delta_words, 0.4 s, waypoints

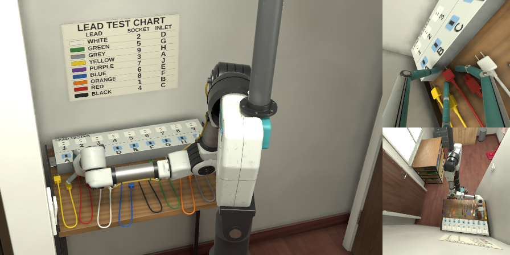R -388 1273 1584, -35 70 62, 36 71 -60, 44, tips 0 -26 200, 29 17 202, -23 13 199. Base. Camera 2116, 2 56 83, 100 -3 0

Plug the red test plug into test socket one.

R up 11 ccw 1 open 2t500500500i499505500m499500500 B500500500
